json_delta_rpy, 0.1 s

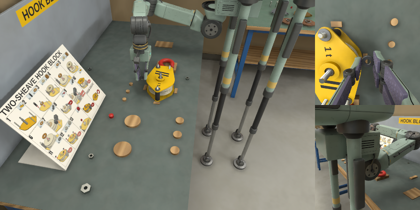R 532 375 938, 1 1 -100, 100 -1 1, 22. Base. Camera 300 1260 1603, 13 -72 -68, -99 -17 0

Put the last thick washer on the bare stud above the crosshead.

{"arm": {"position": {"x": -14.6, "y": -16.0, "z": 9.1}, "grip": 0.08}}
